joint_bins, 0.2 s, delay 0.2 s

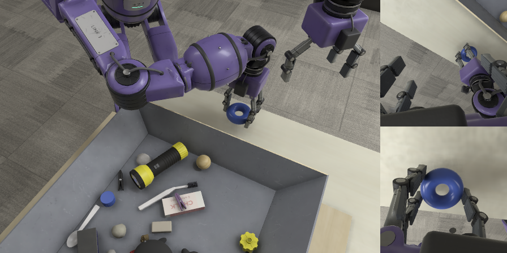R joints 117 14 -72 91 72 -100 148, 475 225 47, 4 -8 -100, -74 -67 3, 73. L joints 95 88 -24 103 97 -115 42, 592 326 279, 0 0 -100, 0 -100 0, 128. Torso joints 159. Camera 1014 -107 756, -59 19 -79, 30 96 1

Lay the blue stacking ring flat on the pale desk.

125 127 126 126 125 131 127 123 128 128 128 128 128 128 128 255 128
